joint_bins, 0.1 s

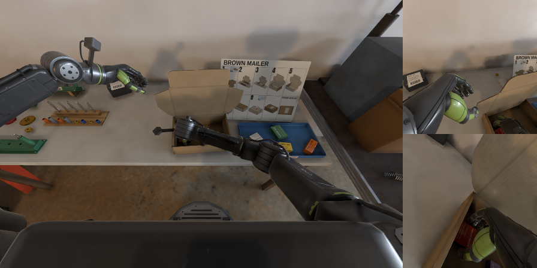R joints 49 4 -73 88 13 -85 69, 478 84 731, 0 0 -100, 100 9 0, 65, tips 15 7 124, 21 87 126, 4 86 125, -13 87 122, -28 88 109. L joints 83 67 -79 102 89 -43 53, 548 229 969, 5 -64 -77, -100 -8 0, 33, tips 15 -23 124, 21 -70 126, 4 -70 125, -12 -70 122, -28 -72 109. Torso joints 342. Base. Head 0 55. Camera 94 3 1300, 57 0 -82, 0 -100 0

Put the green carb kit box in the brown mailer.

129 128 129 130 129 126 128 172 128 128 128 128 128 128 128 128 128 128 128 128 128 128 128 128 128 128 128 128 128 128 86 128 128 128 128 128 128 128 128 128 128 128 128 128 128 128 128 128 128 128 128 128
